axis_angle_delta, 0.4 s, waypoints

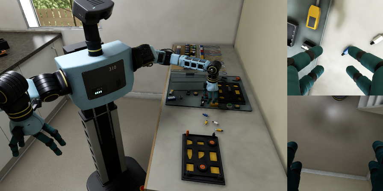R 328 -334 402, 0 0 -100, 57 82 0, 112, tips 19 -66 131, 19 66 131, -19 66 131, -19 -66 131. L 234 602 103, 1 0 -100, 88 -48 1, 38, tips 18 27 131, 19 -27 131, -19 -27 131, -19 27 131. Base. Camera 874 -287 881, -69 44 -58, 57 82 -5

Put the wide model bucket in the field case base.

right position: 0.0 0.0 0.0; thumb: 0.0 0.0 0.0; index: 0.0 0.0 0.0; middle: 0.0 0.0 0.0; ring: 0.0 0.0 0.0
left position: -7.7 7.2 -0.7; rotation: 0.01 0.02 -1.00 21.1; gripper: 3.7; thumb: 0.0 0.0 0.0; index: 0.0 0.0 0.0; middle: 0.0 0.0 0.0; ring: 0.0 0.0 0.0
